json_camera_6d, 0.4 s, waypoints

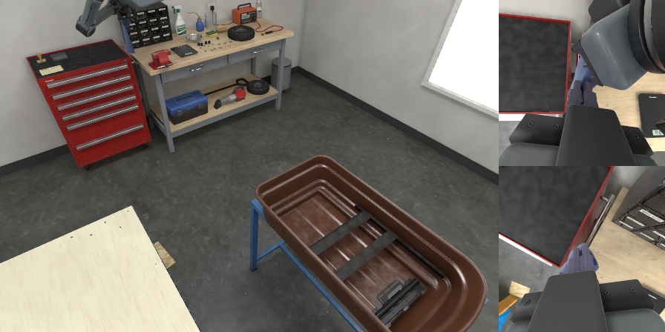R -988 -1137 2494, -39 60 70, 28 -64 71, 3. L -956 -1100 2435, -32 15 93, 88 -31 35, 7. Base. Camera 2049, 0 -74 -68
{"right": {"position": [-0.988, -1.137, 2.494], "rotation": [-0.878, -0.471, -0.084, 0.277, -0.644, 0.714], "gripper": 0.003}, "left": {"position": [-0.956, -1.100, 2.435], "rotation": [-0.343, -0.939, 0.034, 0.882, -0.310, 0.355], "gripper": 0.007}, "base": [0.000, 0.000, 0.000]}

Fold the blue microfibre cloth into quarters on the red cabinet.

{"right": {"position": [-0.993, -1.101, 2.517], "rotation": [-0.872, -0.481, -0.091, 0.282, -0.646, 0.709], "gripper": 0.001}, "left": {"position": [-0.959, -1.065, 2.457], "rotation": [-0.343, -0.939, 0.026, 0.882, -0.313, 0.352], "gripper": 0.006}, "base": [0.000, 0.000, 0.000]}
